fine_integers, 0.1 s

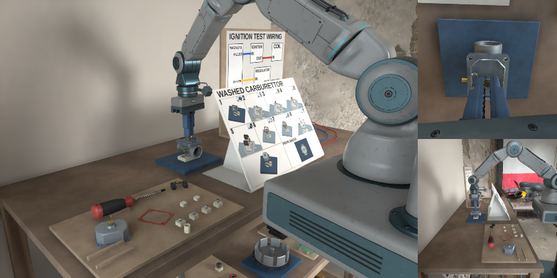R 654 65 108, -1 0 -100, -27 96 0, 6. Base. Camera -223 633 407, 77 -57 -30, -60 -80 0
65380,6522,10785,4209,-31048,36,590,0,0,0

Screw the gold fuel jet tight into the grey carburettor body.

65419,6573,10772,4344,-31028,39,1990,-11,3,-5
